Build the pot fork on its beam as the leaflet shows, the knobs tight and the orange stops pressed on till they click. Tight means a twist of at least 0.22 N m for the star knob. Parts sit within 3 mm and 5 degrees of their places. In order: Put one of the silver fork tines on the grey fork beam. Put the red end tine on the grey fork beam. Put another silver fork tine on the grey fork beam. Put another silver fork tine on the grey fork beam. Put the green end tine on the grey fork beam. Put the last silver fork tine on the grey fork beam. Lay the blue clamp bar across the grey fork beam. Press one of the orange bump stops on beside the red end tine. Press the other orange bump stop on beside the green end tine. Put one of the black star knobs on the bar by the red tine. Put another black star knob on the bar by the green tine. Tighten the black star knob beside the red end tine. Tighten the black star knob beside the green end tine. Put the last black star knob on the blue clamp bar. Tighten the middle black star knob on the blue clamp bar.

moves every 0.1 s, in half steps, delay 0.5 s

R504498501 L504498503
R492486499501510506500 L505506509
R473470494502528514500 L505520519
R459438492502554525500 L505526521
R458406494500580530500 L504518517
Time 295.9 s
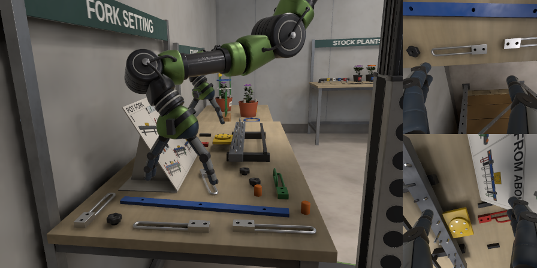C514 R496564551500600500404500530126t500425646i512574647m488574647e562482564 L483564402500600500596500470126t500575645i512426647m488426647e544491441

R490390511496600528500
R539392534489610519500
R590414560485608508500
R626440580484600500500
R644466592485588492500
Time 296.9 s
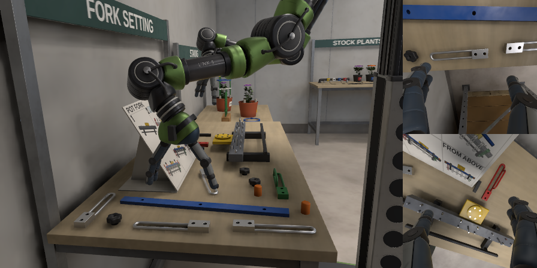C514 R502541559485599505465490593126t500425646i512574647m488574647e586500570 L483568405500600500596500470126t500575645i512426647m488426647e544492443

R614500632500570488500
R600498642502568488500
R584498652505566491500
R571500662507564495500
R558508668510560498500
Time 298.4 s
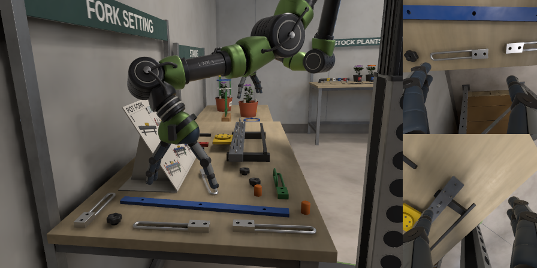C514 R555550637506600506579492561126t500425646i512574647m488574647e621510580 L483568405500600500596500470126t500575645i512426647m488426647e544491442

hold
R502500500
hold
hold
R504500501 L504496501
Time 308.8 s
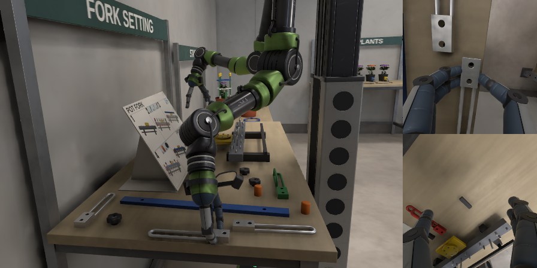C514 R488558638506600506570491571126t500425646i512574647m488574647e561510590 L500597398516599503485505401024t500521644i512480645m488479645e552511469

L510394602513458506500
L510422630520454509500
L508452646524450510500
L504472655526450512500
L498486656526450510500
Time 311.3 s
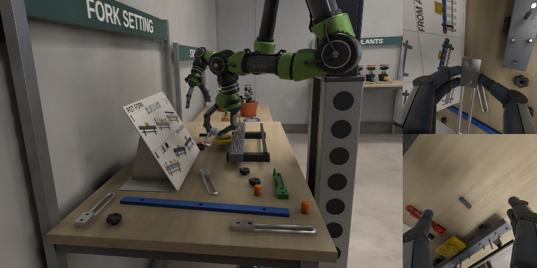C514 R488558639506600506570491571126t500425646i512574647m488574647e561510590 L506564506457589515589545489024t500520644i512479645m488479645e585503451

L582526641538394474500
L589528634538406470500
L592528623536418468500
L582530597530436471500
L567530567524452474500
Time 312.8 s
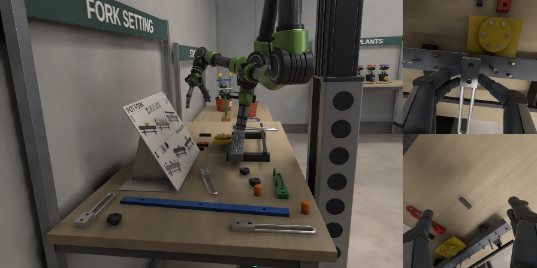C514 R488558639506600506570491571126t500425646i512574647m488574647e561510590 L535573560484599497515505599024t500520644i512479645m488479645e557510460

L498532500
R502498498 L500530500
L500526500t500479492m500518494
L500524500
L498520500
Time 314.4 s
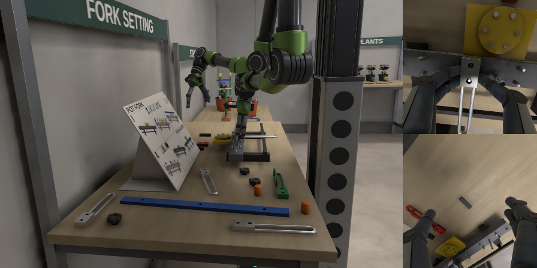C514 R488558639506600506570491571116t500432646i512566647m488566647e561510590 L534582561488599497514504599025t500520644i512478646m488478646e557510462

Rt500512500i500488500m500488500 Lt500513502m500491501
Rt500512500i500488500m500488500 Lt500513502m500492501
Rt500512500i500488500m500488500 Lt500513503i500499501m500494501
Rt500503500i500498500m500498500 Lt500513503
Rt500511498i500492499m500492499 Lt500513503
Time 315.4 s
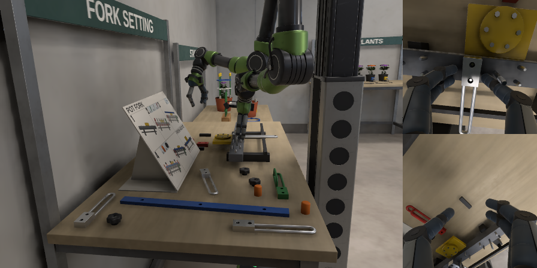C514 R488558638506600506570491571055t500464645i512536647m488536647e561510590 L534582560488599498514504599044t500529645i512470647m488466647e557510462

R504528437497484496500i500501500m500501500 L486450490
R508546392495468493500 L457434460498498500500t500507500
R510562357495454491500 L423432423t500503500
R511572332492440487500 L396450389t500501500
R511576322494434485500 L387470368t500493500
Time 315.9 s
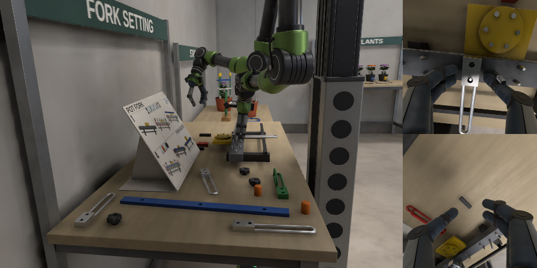C514 R488558638506600506570491571039t500472645i512529646m488529646e561510590 L534582560488599498514504599047t500533646i512470647m488469647e557510462

R513576320494434485500 L382482362t500491499
R514576328494440487500 L382488362
R513572360495454491500 L382490364
R510564397497470494500 L389492369
R505544441497484496500 L404492387t500499500
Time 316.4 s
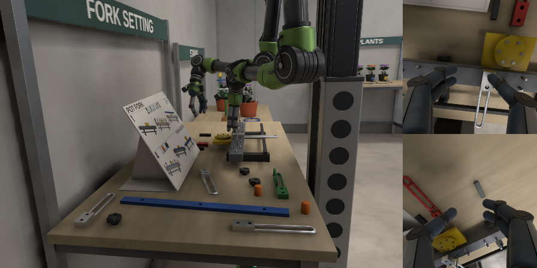C514 R489569615511599506548490587044t500469645i512530646m488530646e566511584 L522571549489599497514505599054t500540647i512470647m488469647e562509456

L424494411
L453496443
hold
L494498489
hold
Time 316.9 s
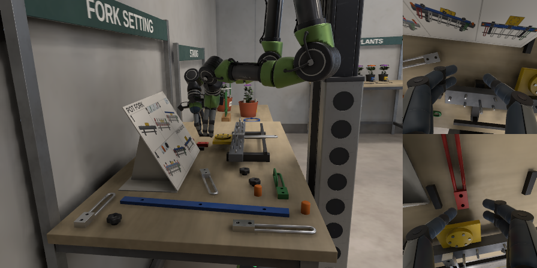C514 R492583586517598509515489598044t500468645i512530646m488530646e568511582 L499569522489599498513504599045t500532646i512470647m488469647e574508458

hold
hold
R500512500
R498528500
R498546500
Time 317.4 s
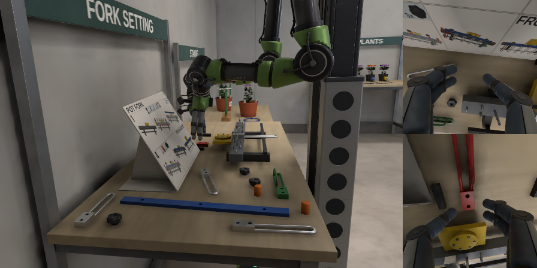C514 R492585583517598508513490599044t500468645i512530646m488530646e568511582 L491568512488599497513505599045t500531646i512470647m488469647e575508464

R498554498
R500552498
R500542500
R502526500
hold
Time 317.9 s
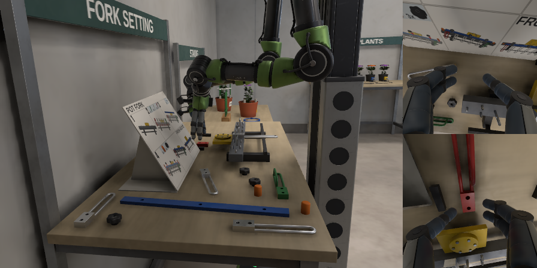C514 R491588583517598508513490599044t500468645i512530646m488530646e567511582 L491568512488599497513505599045t500531646i512470647m488469647e575508464

hold
hold
Rt500499501
hold
Rt500507500i500492500m500492500
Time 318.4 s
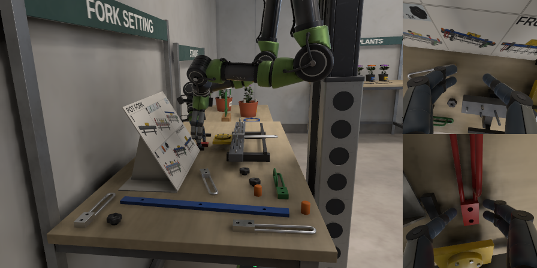C514 R491596583517598508513490599044t500469645i512530646m488530646e564511582 L491568512488599497513505599045t500531646i512470647m488469647e575508464

Rt500502500i500498500m500498500
Rt500511498i500492499m500492499
Rt500520494i500486496m500486496
Rt500526490i500481494m500481494
Ri500483495m500483495
Rt500520492i500482495m500482495
Ri500482494m500482494
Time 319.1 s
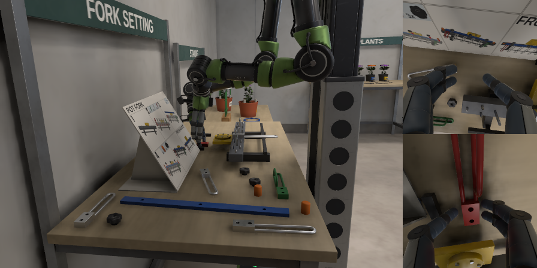C514 R491596583517598507513490599037t500472645i512526646m488526646e564511582 L491568512488599497513505599045t500531646i512470647m488469647e575508464

R502484500
R502460500
R500424500
R502386500
R504358499
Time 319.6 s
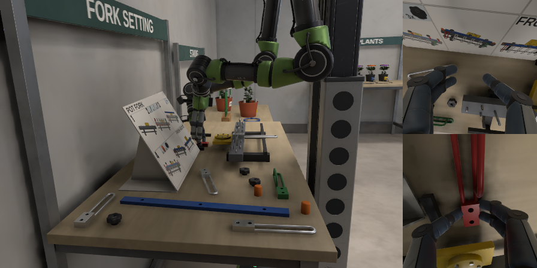C514 R491597583517598508513490599024t500481643i512522645m488522645e564511582 L491568512488599497513505599045t500531646i512470647m488469647e575509464

R504344497
R516344487
R534352470
R561378446
R589416422
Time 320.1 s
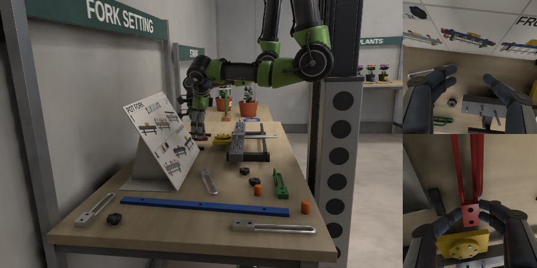C514 R491587583517598508513490599024t500480643i512522646m488521645e567511582 L491568512488599497513505599045t500531646i512470647m488469647e575508464

R609454404
R619480395
R618506397
R610534402
R586558426
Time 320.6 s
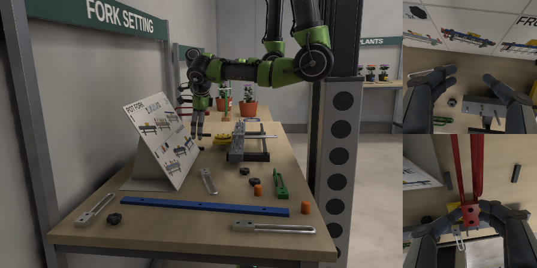C514 R495558580516598508513490599024t500480643i512522646m488521645e573511581 L491568512488599497513505599045t500531646i512470647m488469647e575508464

R554572455
R525564480
hold
R504518497
hold
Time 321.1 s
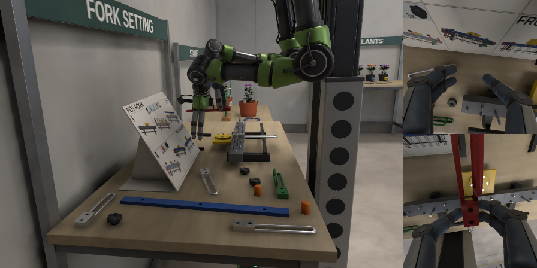C514 R516554560517598509513489599024t500480643i512522646m488521645e594508584 L491568512488599497513505599045t500531646i512470647m488469647e575509464

hold
hold
B500501500
B498508500
B494522500
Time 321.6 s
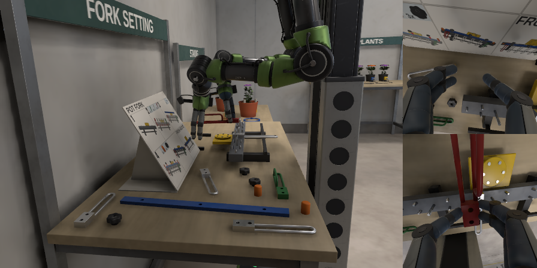C514 R523564554517598508513490599024t500480643i512522646m488521645e600506588 L491568512488599497513505599045t500531646i512470647m488469647e575508464

B490537500
B486548500
B485554500
B485554501
B487547501
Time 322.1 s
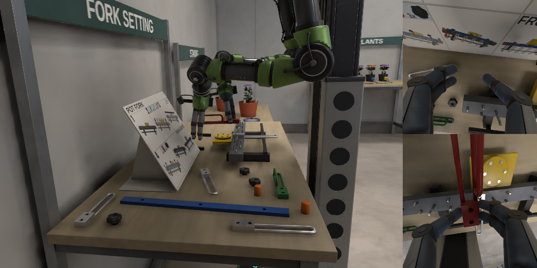C514 R523565553517598507513490599024t500480643i512522646m488521645e600506587 L491568511488599496513505599045t500531646i512470647m488469647e575508463

B489536500
B494521500
hold
hold
hold
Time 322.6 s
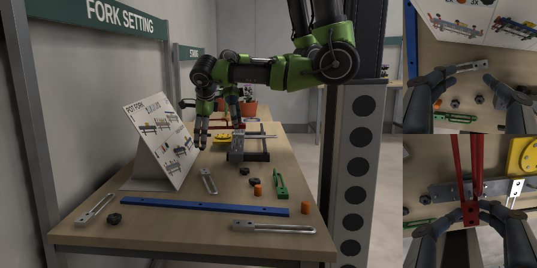C514 R527564525517598508513489599024t500480643i512522646m488521645e603506563 L494568482488599497513504599045t500531646i512470647m488469647e578508438

hold
hold
hold
hold
hold
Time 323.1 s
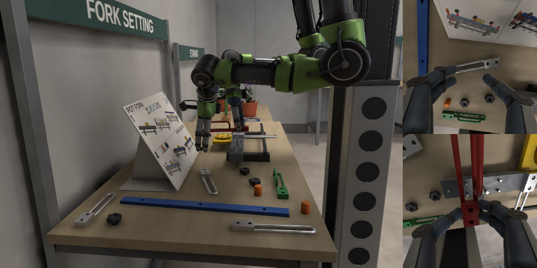C514 R528564519517598508513490599024t500480643i512522646m488521645e604506552 L495568477488599496513505599045t500531646i512470647m488469647e579509427

hold
hold
Rt500519493i500482493
hold
hold
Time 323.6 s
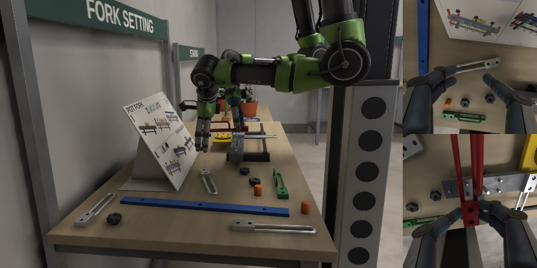C514 R528564518517598508513490599024t500480643i512522646m488521645e604506552 L495568476488599497513505599045t500531646i512470647m488469647e579508428

R509498503503486504500
R517500507505468507500
R528500512508444511500
R535500515510424515500
R537498519510412515500
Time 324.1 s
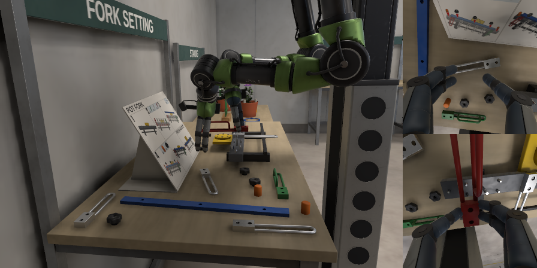C514 R528564518517598508513490599024t500480643i512521645m488521645e604506552 L495568476488599497513505599045t500531646i512470647m488469647e579508428

R537498519508406515500
R537498517508402515500
R537500515506400513500
R532498513506400513500
R530500514506400511500
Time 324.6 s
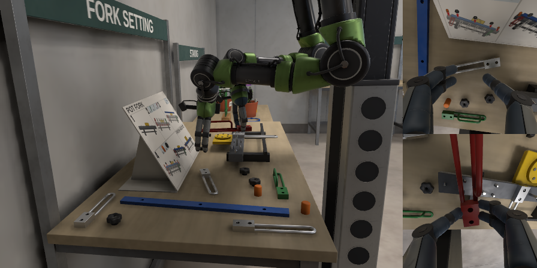C514 R531565520507598516483485597024t500480643i512521645m488521645e606505554 L495568476488599497513505599045t500531646i512470647m488469647e579509428

R524500513506404511500
R520500511507406509500
R511500508507406509500
R505500503508404511500
R494500499508404511500
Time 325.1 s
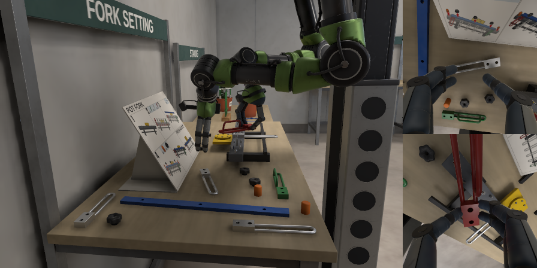C514 R538564524484597518427476564024t500480643i512521645m488521645e611502561 L495568476488599497513505599045t500531646i512470647m488469647e579509428

R487498494508406511500
R480498489510406511500
R473498484511406508500
R466500479513408508500
R462504475515408506500
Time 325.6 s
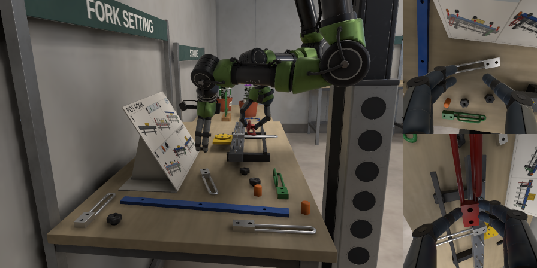C514 R540565526468595506405468505024t500480643i512521645m488521645e613500569 L495568476488599497513505599045t500531646i512470647m488469647e579509428

R462508473518410501500
R464514473524412496500
R468520478527416492500
R476528486528422488500
R485532494528434484500
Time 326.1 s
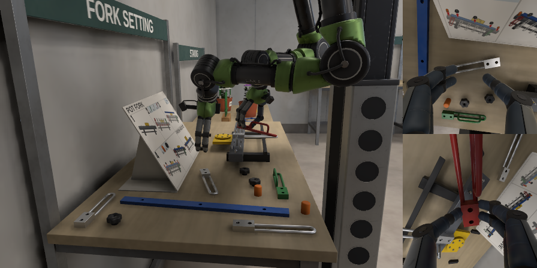C514 R535565523463592490425464445024t500480644i512521645m488521645e610500572 L495568476488599497513505599045t500531646i512470647m488469647e579508428

R494534499526448484500
R500524502519466489500
hold
R502504500504494497500
R502500500
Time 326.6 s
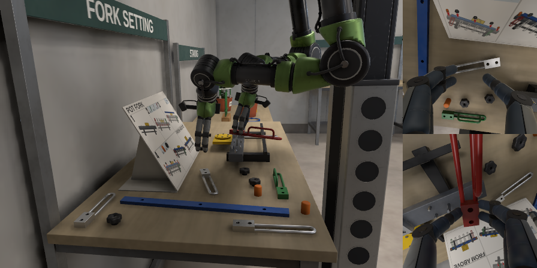C514 R528569518475596486469478407024t500480644i512521645m488521645e601504568 L495568476488599497513505599045t500531646i512470647m488469647e579508428

hold
hold
R500508502500500498500
R500518502499500494500
R500528502499500492500
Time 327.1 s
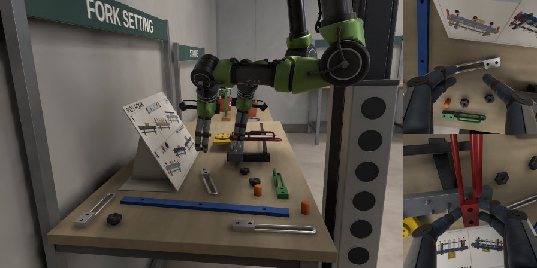C514 R528573519483598492487490401024t500480644i512521645m488521645e597506565 L495568476488599497513505599045t500531646i512470647m488469647e579508428

R500532502501500492500
R500532502501500494500
R500530502
R500528500
R500524500
R500518500
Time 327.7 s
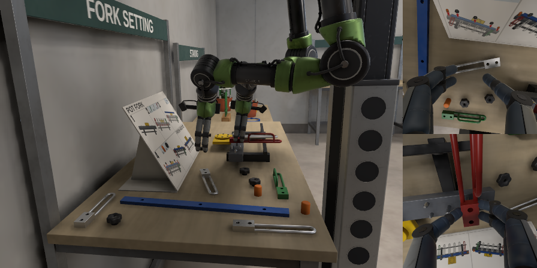C514 R528576519486599492486490401024t500480644i512521645m488521645e596507564 L495568476488599497513505599045t500531646i512470647m488469647e579509428

hold
hold
hold
Rt500515495i500486495m500487496
Rt500505499i500495499m500495499
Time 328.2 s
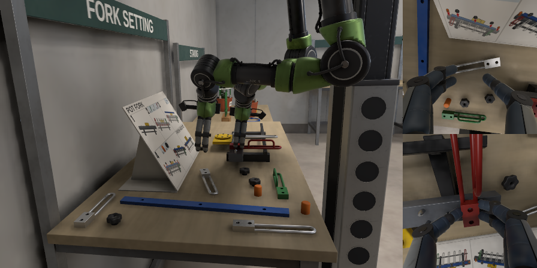C514 R528581519488599492486491401024t500480644i512521645m488521645e595507562 L495568476488599497513505599045t500531646i512470647m488469647e579508428

Rt500499500i500501500m500501500
Rt500498500i500502500m500502500
Rt500497500i500503500m500503500
Rt500496500i500504500m500504500
Rt500491501i500506500m500507500
R500502502t500488502i500506501m500506501
Rt500486503
Rt500486503
R501498504t500485502 L497500496500498500500
R501478506498498500500t500485502m500501500 L484500474500490500500
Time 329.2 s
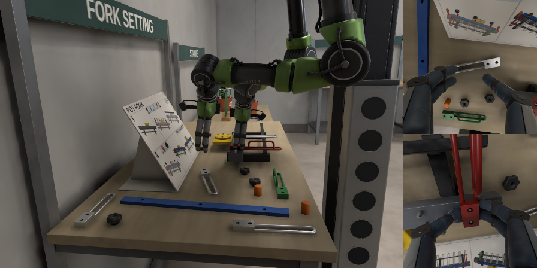C514 R528582519488599492486491401030t500478643i512525646m488525646e595507562 L495568476488599497513505599045t500531646i512470647m488469647e579509428

R501452508496496501500t500486502 L463500445500478500500
R512414514493494505500 L437500406500458502500
R530388522489492510500t500497500 L414500375498440502500
R565394539491492509500t500499500 L392498363498420502500
R600420556493494505500t500505499 L374498363496406503500
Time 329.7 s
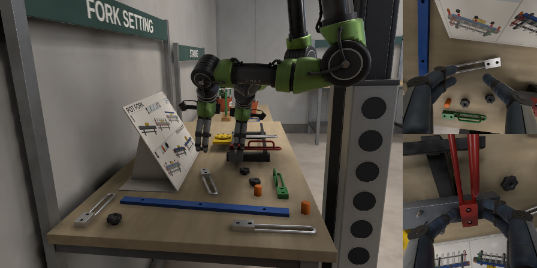C514 R528581518488599493486491401044t500469645i512530647m488530646e595507562 L495568475488599497513505599045t500531646i512470647m488469647e579508428

R628454570498498498500t500508499 L356498376496396503500
R639478578501502494500t500508499 L344498390497390505500
R635500579503504491500 L332498406497390505500
R623518576505506491500t500503500 L324498418495392505500
R592536559507506495500 L319502424494398503500
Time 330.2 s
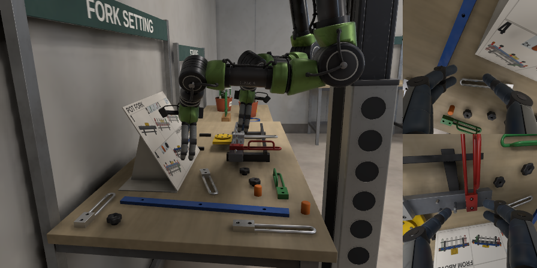C514 R534565523485598487490485402054t500459646i512530647m488531646e602504569 L480568455490599493477504597045t500531646i512470647m488469647e577509434

R559546540510506497500 L321510428496406503500
R529538518 L334538434497424505500
R513522506 L360566442497444505500
L407586461497466505500
L454586479
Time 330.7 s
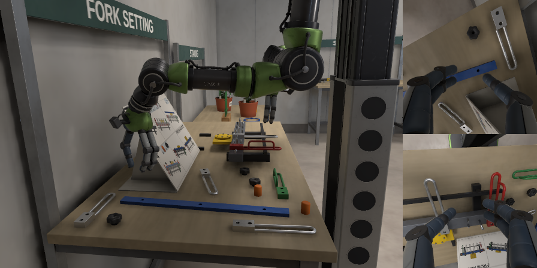C514 R560563538488598488488486402046t500467645i512530647m488531646e610488596 L449569434497599486417506556045t500531646i512470647m488469647e554511436

L487562494
hold
L500510502
hold
hold
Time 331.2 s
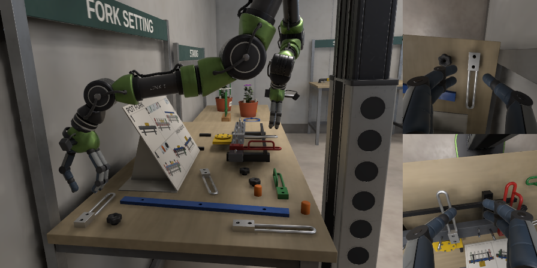C514 R564568541488599492486490402045t500468646i512530647m488531646e599485605 L420580423504599484401506515045t500531646i512470647m488469647e521503434

hold
hold
hold
R503500495
hold
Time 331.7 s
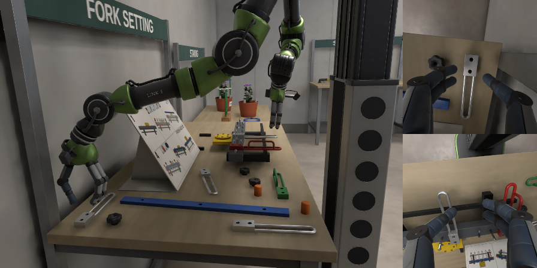C514 R565568542489599492486490402045t500468646i512530647m488531646e599485605 L419586422503599483401505513045t500531646i512470647m488469647e516501433

hold
hold
hold
L502512498
L503528495
L503546495
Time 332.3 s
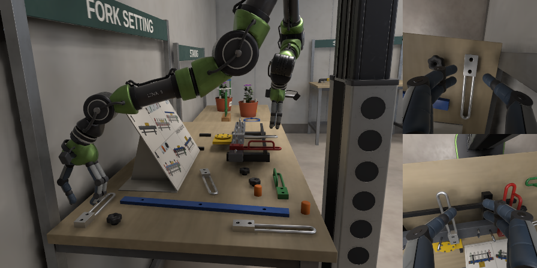C514 R565568541489599492486490402045t500468646i512530647m488531646e599486605 L419586422503599483401505514045t500531646i512470647m488469647e517501433

L503556495500502500500
L501554496
L502542498
L502526498
hold
hold
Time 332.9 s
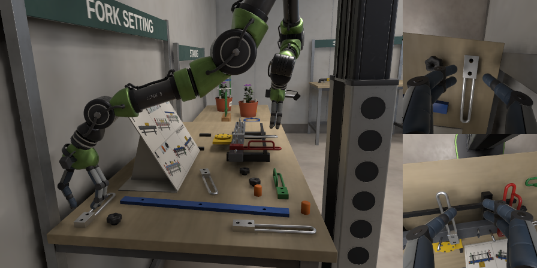C514 R565568541489599492486490402045t500468646i512530647m488531646e598486605 L419589422503599483401505514045t500531646i512470647m488469647e515500433

Lt500502501
hold
hold
Lt500493500i500509500m500509500
Lt500496499i500504499m500504499
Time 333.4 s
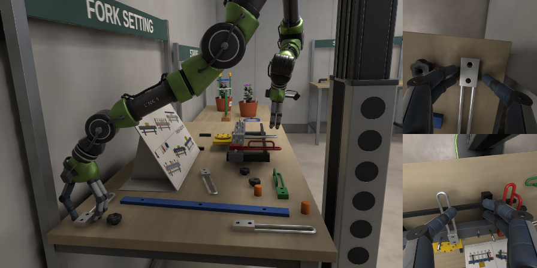C514 R565568541489599492486490402045t500468646i512530647m488531646e598486605 L419597422502599483401505514043t500530645i512470647m488469647e509496433

Lt500485496i500512497m500512497
Lt500475491i500518494m500518494
L504488499502500498500t500475490i500519494m500519494
L496460499502500498500t500480492i500518494m500517495
L488422498502500498500t500483494i500516495m500515496
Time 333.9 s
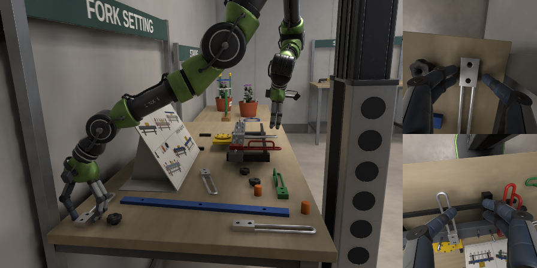C514 R565568541489599492486490402045t500468646i512530647m488531646e599486605 L419597422502599483401504514042t500529645i512471647m488470647e509496433

L481382495503502495500t500488496i500513497m500511497
L485354496503504495500
L495338497503506495500t500485495i500514496m500513496
L508334501502512498500t500482493i500516494m500515495
L516332500498516500500t500480491i500518493m500517494
